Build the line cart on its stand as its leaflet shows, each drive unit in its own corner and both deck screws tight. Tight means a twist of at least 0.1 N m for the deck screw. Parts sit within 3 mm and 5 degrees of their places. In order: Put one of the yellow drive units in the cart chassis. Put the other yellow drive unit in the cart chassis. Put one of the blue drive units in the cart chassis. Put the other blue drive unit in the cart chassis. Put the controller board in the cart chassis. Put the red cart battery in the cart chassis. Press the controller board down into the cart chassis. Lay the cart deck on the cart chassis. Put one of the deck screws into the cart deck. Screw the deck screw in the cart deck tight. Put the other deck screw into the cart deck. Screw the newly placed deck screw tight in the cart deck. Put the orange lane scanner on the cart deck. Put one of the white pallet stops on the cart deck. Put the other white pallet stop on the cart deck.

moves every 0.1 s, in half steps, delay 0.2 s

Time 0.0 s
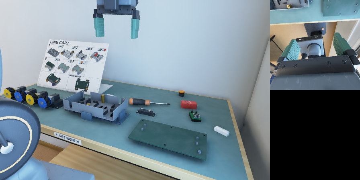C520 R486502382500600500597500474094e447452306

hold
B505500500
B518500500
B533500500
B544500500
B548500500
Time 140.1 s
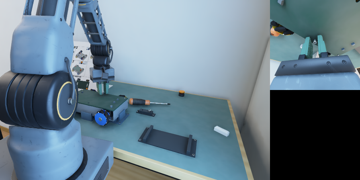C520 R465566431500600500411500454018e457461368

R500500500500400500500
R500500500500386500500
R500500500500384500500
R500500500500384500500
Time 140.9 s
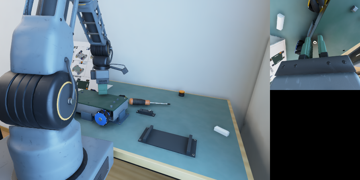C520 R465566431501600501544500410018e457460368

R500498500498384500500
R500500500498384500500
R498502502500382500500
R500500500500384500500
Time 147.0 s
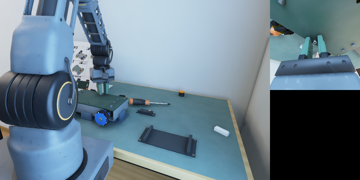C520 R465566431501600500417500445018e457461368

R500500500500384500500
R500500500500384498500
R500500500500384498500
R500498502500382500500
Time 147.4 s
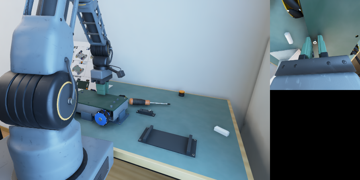C520 R465567431501600500488500401018e457460368

R502498502500382500500
R502500500500384500500
R500500500498384500500
R500500500498384500500
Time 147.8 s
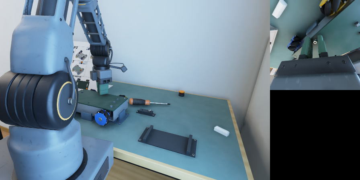C520 R465566431501600501570501429018e457460368

R498500500500384500500
R500500500500384500500
R500500500500398500500
R500500500500442500500
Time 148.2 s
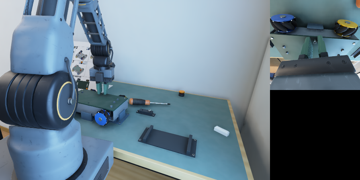C520 R465566431500600501599500510018e458460368

hold
hold
R500500500500500500500
hold
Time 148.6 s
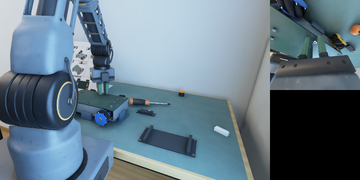C520 R465566431499600501589500546018e458460368

hold
R502500500500500500496
hold
R500500500
hold
R500500500500500500496
hold
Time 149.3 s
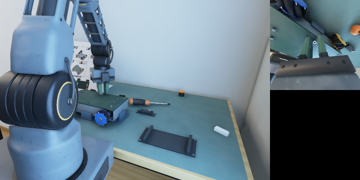C520 R465566431499600501589500546014e458460368

R500500500500500500497
hold
hold
hold
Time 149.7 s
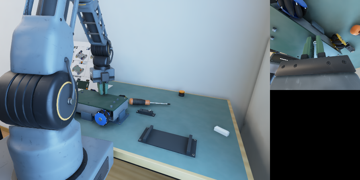C520 R465566431499600501589500546010e458460368

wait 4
R500500500500510500500
R500500500500540500500
R500500500500566500500
R500500500500576500500
R500500500500578500500
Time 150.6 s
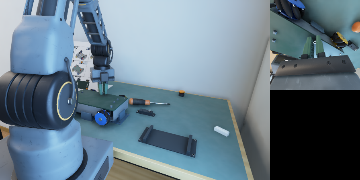C520 R465566431500600501596500527010e458460368

R500500500500578500500
R500500500500578500500
R500500500500578500500
R500500498500578500500
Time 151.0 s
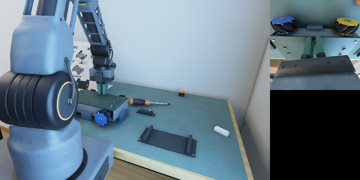C520 R465566431500600501595500468010e458460368

R500500498500576500500
R500500498500576500500
R500500500500578500500
R500500500500578500500
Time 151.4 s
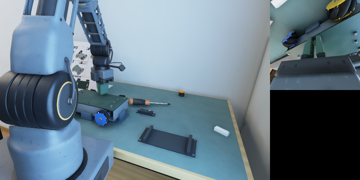C520 R465566431501600501560500420010e457460368

R500500500500576500500
R500500500500578500500
R500500500500578500500
R500500500500576500500
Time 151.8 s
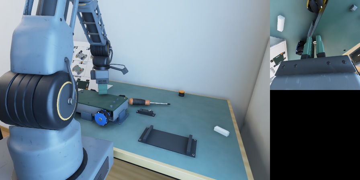C520 R465566431501600500504500400010e457461368

R500500500502576500500
R500500500502578500500
R500500500500578500500
R500500500500578500500
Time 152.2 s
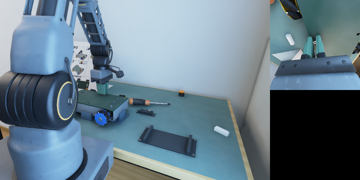C520 R465567431501600500448501415010e457461368

R500500500500568500500
R500500500500538500500
hold
hold
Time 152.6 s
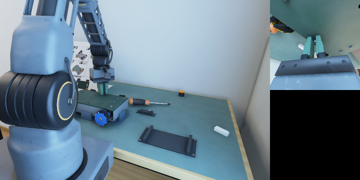C520 R465567431501600500412501453010e457461368

R500500500500500500508
hold
hold
hold
hold
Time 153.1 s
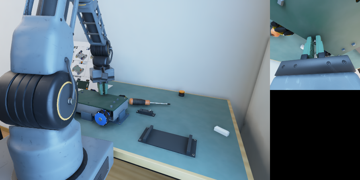C520 R465567431501600500411501455016e457461368

hold
R500500500500486500500
R500500500500440500500
R500500500500400500500
R500500500500386500500
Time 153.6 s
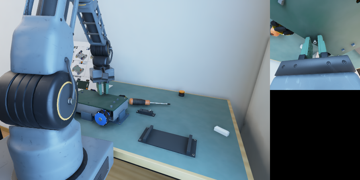C520 R465567431501600500416501445018e457461368

R500500500500382500500
R502500500500384500500
R502500502500384500500
R500500502500382500500
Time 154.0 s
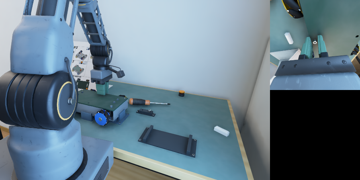C520 R465567431501600501488501401018e457460368

R498500500500384498500
R500498500500384498500
R500498500500384500500
R500500500498382500500
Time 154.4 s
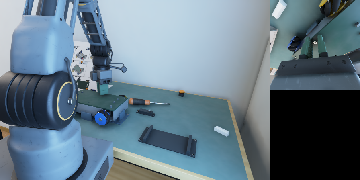C520 R465567431501600502570500429018e457460368

R500500500498382500500
R500500500500384500500
R500500500500400500500
R500500500500444500500
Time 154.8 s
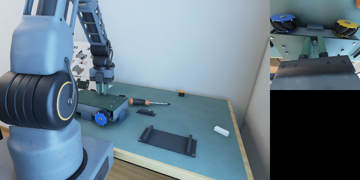C520 R465566431500600501599500511018e458460368

R500500500500482500500
hold
hold
hold
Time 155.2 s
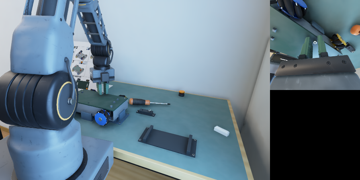C520 R465567431499600501589500546018e458460368

R500500500500500500496
hold
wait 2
R500500500500500500496
hold
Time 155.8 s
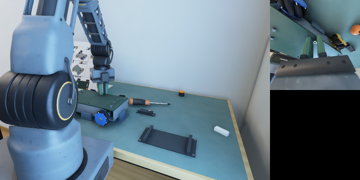C520 R465567431499600501589500546014e458460368

R500500500500500500497
hold
hold
hold
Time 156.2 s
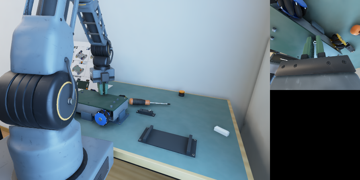C520 R465567431499600501589500546010e458460368

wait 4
R500500500500508500500
R500500500500528500500
R500500500500544500500
R500500500500544500500
R500500500500526500500
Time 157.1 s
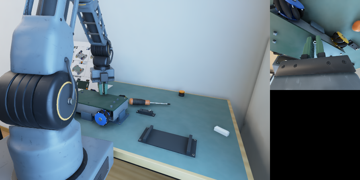C520 R465567431500600501596500528010e458460368

hold
hold
R500500500500500500508
hold
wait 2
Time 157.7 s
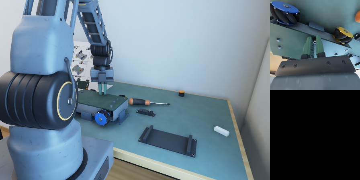C520 R465567431500600501599500516010e458460368

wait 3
R500500500500500500496
hold
hold
R500500500500500500496
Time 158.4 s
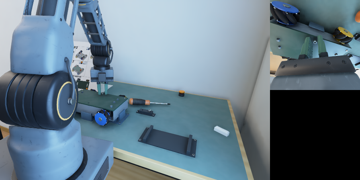C520 R465567431500600501599500516017e458460368

hold
R500500500500500500497
hold
hold
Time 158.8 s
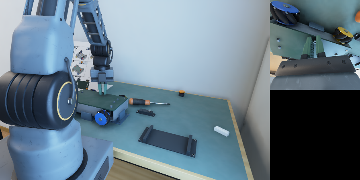C520 R465567431500600501599500516010e458460368

hold
hold
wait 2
R500500500500504500500
R500500500500516500500
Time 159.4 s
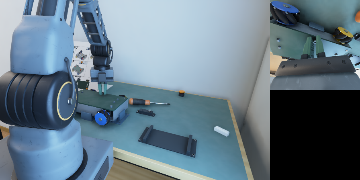C520 R465567431500600501599500516010e458460368

R500500500500526500500
R500500500500528500500
R500500500500530500500
R500500500500530500500
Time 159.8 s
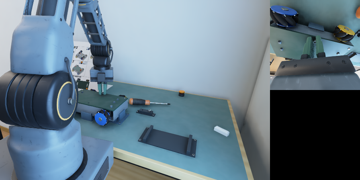C520 R465567431500600501600500503010e458460368

R500500500500530502500
R500500500500530502500
R500500500500530500500
R500500500500530500500
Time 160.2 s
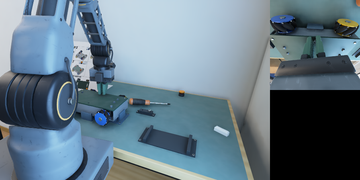C520 R465567431499600501598501479010e458461368

R500500500500530500500
R500500500500530500500
R500500500500528500500
R500500500500530500500
